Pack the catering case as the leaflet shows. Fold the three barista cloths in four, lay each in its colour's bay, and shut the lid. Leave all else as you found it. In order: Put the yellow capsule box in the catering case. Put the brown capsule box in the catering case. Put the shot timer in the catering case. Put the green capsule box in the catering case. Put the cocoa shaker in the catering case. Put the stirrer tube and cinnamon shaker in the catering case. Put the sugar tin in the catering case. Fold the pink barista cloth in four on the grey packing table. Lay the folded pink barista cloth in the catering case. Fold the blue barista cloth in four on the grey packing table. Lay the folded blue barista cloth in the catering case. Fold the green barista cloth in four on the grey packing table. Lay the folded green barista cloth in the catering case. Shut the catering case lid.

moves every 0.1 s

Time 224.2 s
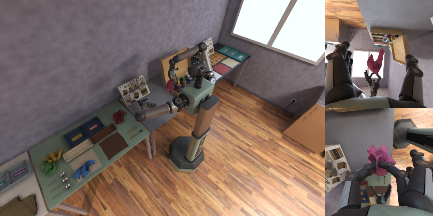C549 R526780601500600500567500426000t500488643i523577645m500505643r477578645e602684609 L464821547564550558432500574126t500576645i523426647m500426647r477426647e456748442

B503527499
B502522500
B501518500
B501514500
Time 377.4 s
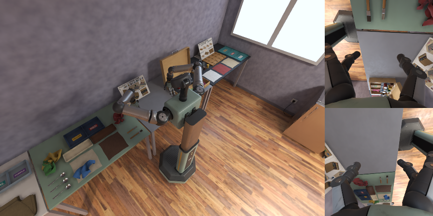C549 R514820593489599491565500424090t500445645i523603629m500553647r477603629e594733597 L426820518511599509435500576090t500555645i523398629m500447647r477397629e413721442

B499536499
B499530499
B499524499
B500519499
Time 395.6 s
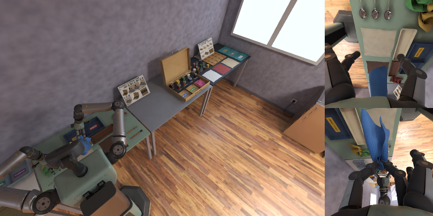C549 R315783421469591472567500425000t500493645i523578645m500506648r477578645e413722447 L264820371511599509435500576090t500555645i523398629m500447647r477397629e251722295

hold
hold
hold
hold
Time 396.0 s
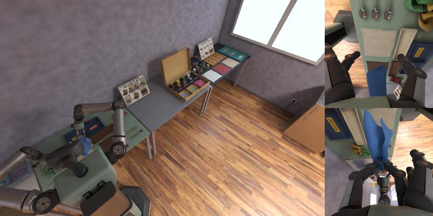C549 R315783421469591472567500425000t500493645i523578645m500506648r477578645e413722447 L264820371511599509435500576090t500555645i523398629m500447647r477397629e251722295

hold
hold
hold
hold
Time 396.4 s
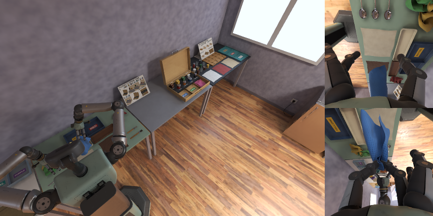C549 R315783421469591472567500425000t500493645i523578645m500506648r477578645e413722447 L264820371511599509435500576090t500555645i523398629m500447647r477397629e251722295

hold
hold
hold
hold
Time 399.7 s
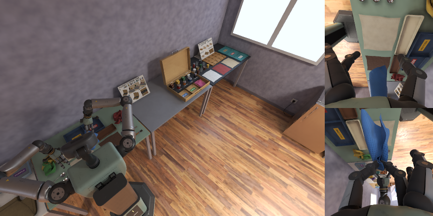C549 R331783434469591472567500425000t500493645i523578645m500506648r477578645e427722459 L281820385511599509435500576090t500555645i523398629m500447647r477397629e266722308

B499458500
B499455501
B500452501
B500449500
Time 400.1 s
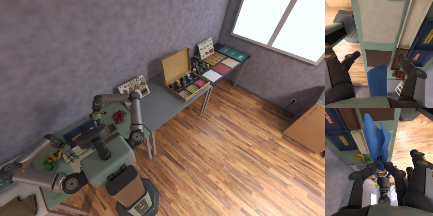C549 R347783447469591472567500425000t500493645i523578645m500506648r477578645e442722472 L296820398511599509435500576090t500555645i523398629m500447647r477397629e281722320

B499445500
B499443500
B499441500
R502499499 B499437500
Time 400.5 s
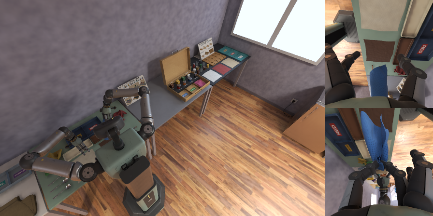C549 R366783464469591472567500425000t500493645i523578645m500506648r477578645e461722488 L315820414511599509435500576090t500555645i523398629m500447647r477397629e300722336

B499435500
B499434500
B499432500
B500430501
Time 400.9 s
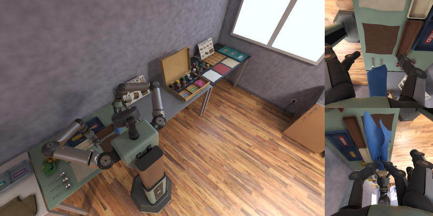C549 R389783483469591472567500425000t500493645i523578645m500506648r477578645e483722507 L338820433511599509435500576090t500555645i523398629m500447647r477397629e322722355

B500429501
B499428500
B499426500
B499427500
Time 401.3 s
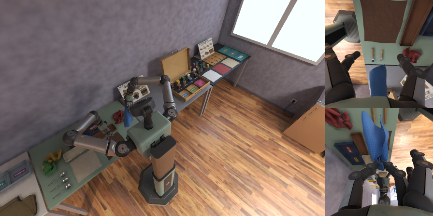C549 R413783504469591472567500426000t500493645i523578645m500506648r477578645e507722527 L362820454511599509435500576090t500555645i523398629m500447647r477397629e346722375

B499425500
B499425500
B499425500
B499426501
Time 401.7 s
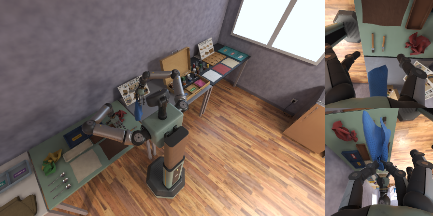C549 R438783525469591472567500426000t500493645i523578645m500506648r477578645e532722549 L387820475510599509435500576090t500555645i523398629m500447647r477397629e371722397

B499426501
B499426500
B499428500
B499430500
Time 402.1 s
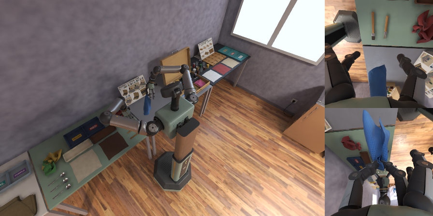C549 R463783546469591472567500426000t500493645i523578645m500506648r477578645e556722570 L412820496510599509435500576090t500555645i523398629m500447647r477397629e396722417

B499430500
B499433500
B500434500
B500436501
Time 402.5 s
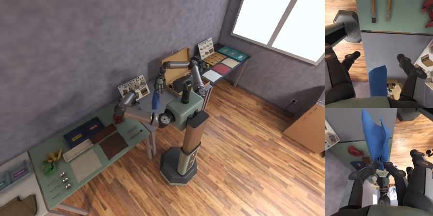C549 R485783565469591472567500426000t500493645i523578645m500506648r477578645e579722589 L434820515510599509435500576090t500555645i523398629m500447647r477397629e419722437

B499438501
B499441500
B499444500
B499447500
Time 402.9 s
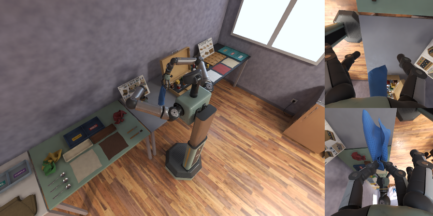C549 R505783582469591472567500426000t500493645i523578645m500506648r477578645e599722606 L454820532510599509435500576090t500555645i523398629m500447647r477397629e439722454

B499450500
B500452500
B500455500
B500459500
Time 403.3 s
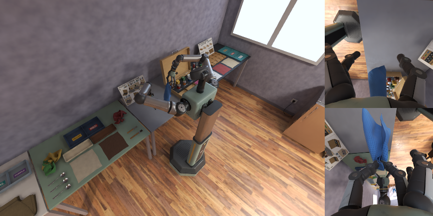C549 R520783595469591472567500426000t500493645i523578645m500506648r477578645e615722620 L470820546510599509435500576090t500555645i523398629m500447647r477397629e455722468

B499463500
B499466500
B500470501
B500474501
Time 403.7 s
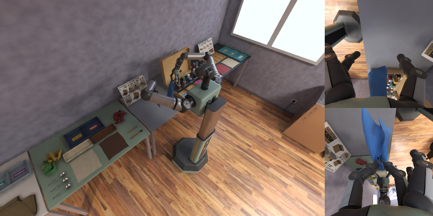C549 R531783604469591472567500426000t500493645i523578645m500506648r477578645e627722630 L481820555510599509435500576090t500555645i523398629m500447647r477397629e467722477

B500478500
B500482500
B500486500
B500490500
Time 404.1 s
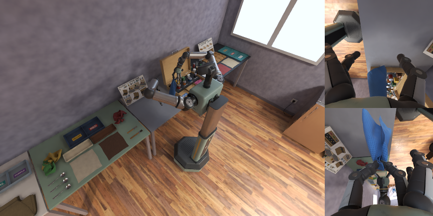C549 R536783609469591472567500426000t500493645i523578645m500506648r477578645e633722636 L486820560510599509435500576090t500555645i523398629m500447647r477397629e473722483

B500494500
hold
hold
hold
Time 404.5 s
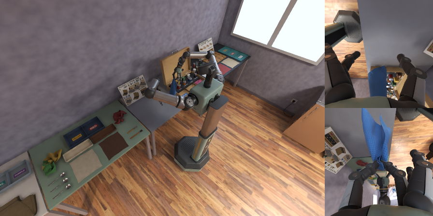C549 R537783610469591472567500426000t500493645i523578645m500506648r477578645e634722637 L487820560510599509435500576090t500555645i523398629m500447647r477397629e474722484

hold
hold
hold
hold
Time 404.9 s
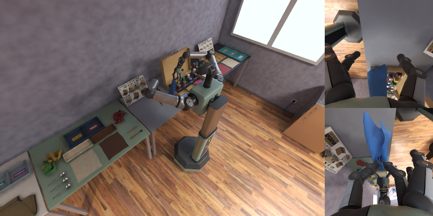C549 R537783610469591472567500426000t500493645i523578645m500506648r477578645e634722637 L486820560510599509435500576090t500555645i523398629m500447647r477397629e474722484

hold
hold
hold
hold
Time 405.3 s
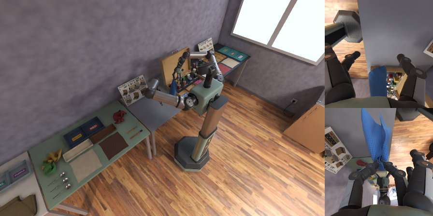C549 R537783610469591472567500426000t500493645i523578645m500506648r477578645e634722637 L486820560511599509435500576090t500555645i523398629m500447647r477397629e474722484

hold
hold
hold
hold
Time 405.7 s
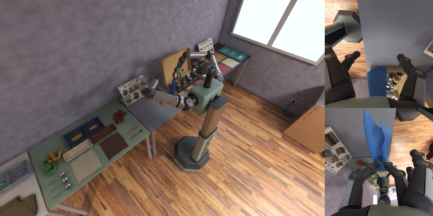C549 R537783610469591472567500426000t500493645i523578645m500506648r477578645e634722637 L486820560510599509435500576090t500555645i523398629m500447647r477397629e474722484

hold
hold
hold
hold
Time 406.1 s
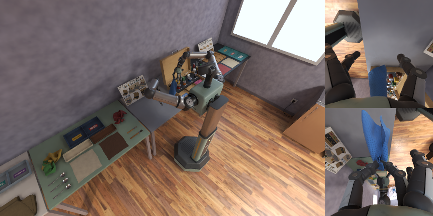C549 R537783610469591472567500426000t500493645i523578645m500506648r477578645e634722637 L486820560510599509435500576090t500555645i523398629m500447647r477397629e474722484

hold
hold
hold
hold
